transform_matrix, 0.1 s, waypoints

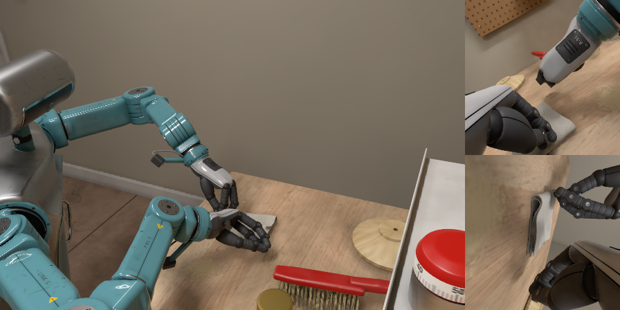R 577 -282 44, 70 -49 -53, 57 82 0, 0, tips 14 47 123, 22 51 125, 6 51 124. L 531 -140 34, -6 -30 -95, -71 69 -17, 0, tips 14 -56 120, 21 -47 124, 3 -50 125. Camera 330 -939 642, 25 84 -48, 95 -31 -5
right matrix: -0.433 0.570 0.698 0.577 0.298 0.821 -0.487 -0.282 -0.851 -0.003 -0.525 0.044; gripper: 0.000; thumb: 0.014 0.047 0.123; index: 0.022 0.051 0.125; middle: 0.006 0.051 0.124
left matrix: -0.704 -0.707 -0.062 0.531 -0.662 0.686 -0.303 -0.140 0.257 -0.173 -0.951 0.034; gripper: 0.000; thumb: 0.014 -0.056 0.120; index: 0.021 -0.047 0.124; middle: 0.003 -0.050 0.125

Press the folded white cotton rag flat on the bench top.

right matrix: -0.433 0.571 0.698 0.578 0.298 0.821 -0.487 -0.282 -0.851 -0.003 -0.525 0.044; thumb: 0.020 0.079 0.104; index: 0.019 0.028 0.113; middle: 0.005 0.041 0.119
left matrix: -0.705 -0.707 -0.064 0.532 -0.662 0.687 -0.298 -0.142 0.255 -0.168 -0.952 0.030; gripper: 0.001; thumb: 0.017 -0.064 0.115; index: 0.020 -0.036 0.119; middle: 0.004 -0.043 0.121
